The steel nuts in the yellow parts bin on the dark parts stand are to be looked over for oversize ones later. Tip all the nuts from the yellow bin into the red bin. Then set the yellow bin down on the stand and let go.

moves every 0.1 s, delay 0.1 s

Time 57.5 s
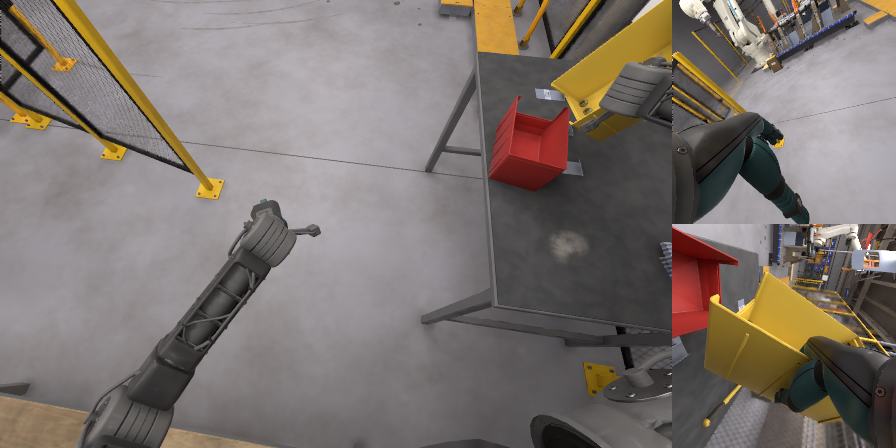C566 R669610371588547491511498599000t514537624i521547625m504550623r488551622e639551269 L465662320500600500538500407096t515512623i521394624m504394625r487393622e420629224

R506498496 B500500504
R505498496501501500500 B500500504
R505499497 B500500504
R504499497501501500500 B500500504
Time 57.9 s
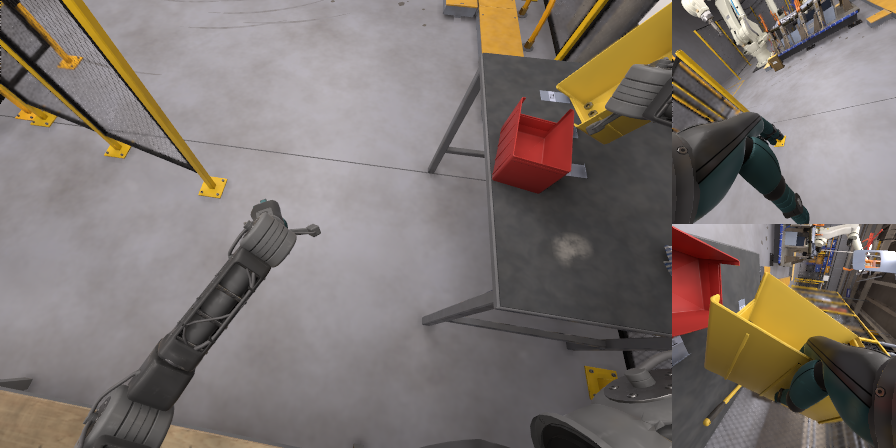C566 R671610369588547490512498599000t514537624i521547625m504550623r488551621e639548268 L465662320500600500538500407096t515512623i521394624m504394625r487393622e420629224

R504499497 B500500503
R504498497501501500500 B500500503
R504499498 B500500503
R503499498 B500500503
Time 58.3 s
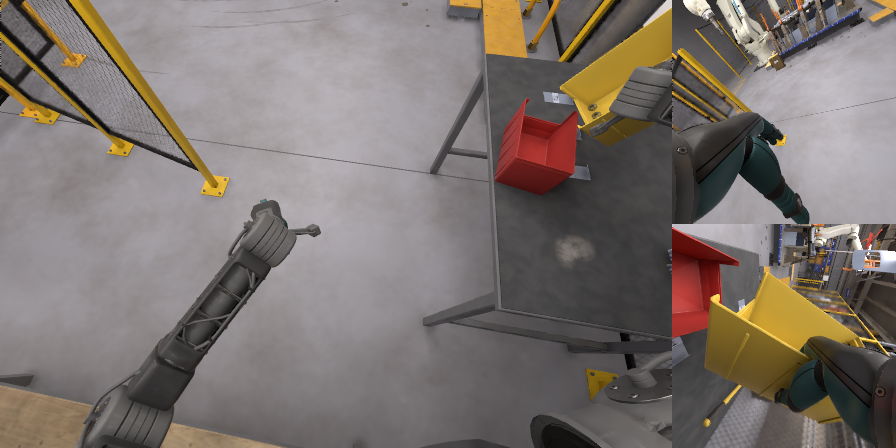C566 R673610368588547489513498599000t514537624i521547625m504550623r488551621e639547268 L465662320500600500538500407096t515512623i521394624m504394625r487393622e420629224

R503498498
R503498498 B500500502
R503499499501501500500
R501499499 B500500502
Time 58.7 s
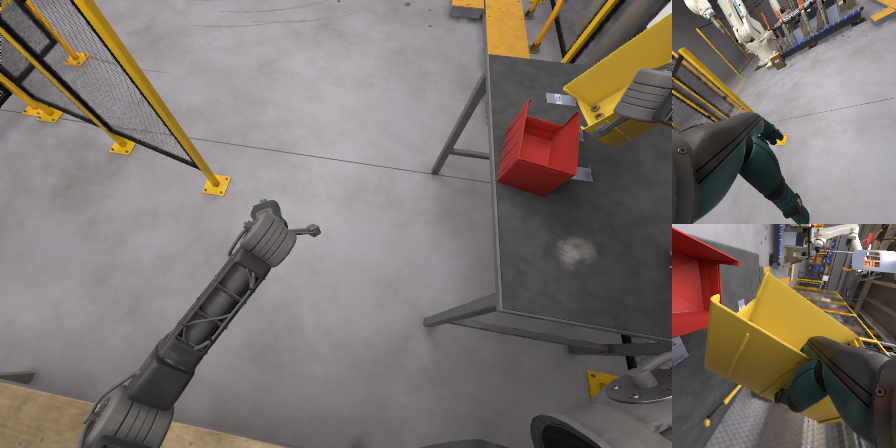C566 R674610367587547489514498599000t514537624i521547625m504550623r488551621e639545267 L465662320500600500538500407096t515512623i521394624m504394625r487393622e420629224

R501499499
hold
hold
hold
